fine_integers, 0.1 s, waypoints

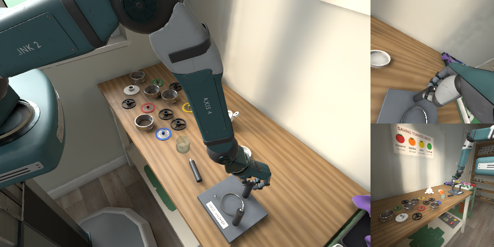R 587 -225 100, 1 1 -100, 90 -43 1, 11, tips 19 34 124, 21 61 125, 4 59 125. Camera 259 -436 718, 30 62 -72, 90 -43 0
58723,-22471,10021,-26541,-16796,-179,1117,1945,3415,12374,2070,6118,12532,422,5945,12499

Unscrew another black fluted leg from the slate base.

58728,-22444,9900,-25906,-18361,780,7,1960,7378,10184,1993,3241,11126,487,4597,11807
